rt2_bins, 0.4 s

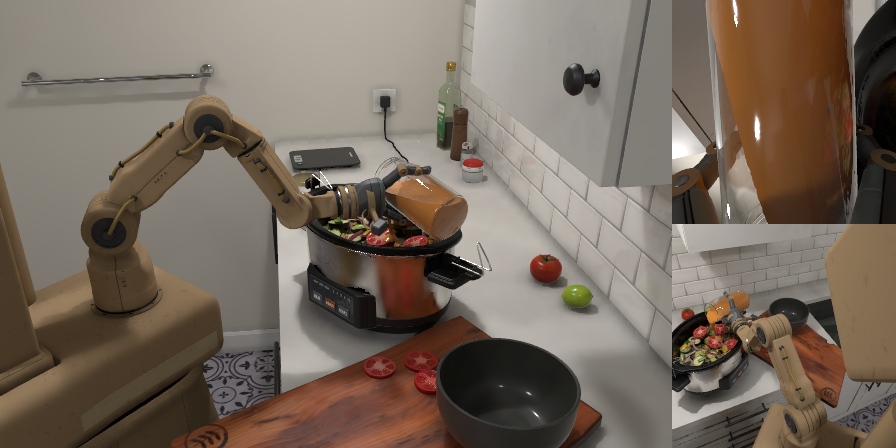R 475 -333 281, 79 -62 4, 17 15 -98, 72, tips 0 -43 122, 10 45 123, -10 42 123. Camera -425 -892 724, 69 58 -43, 64 -77 -3

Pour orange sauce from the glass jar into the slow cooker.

0 129 133 129 110 132 129 117 128 128 128 128 128 128 128 128 128
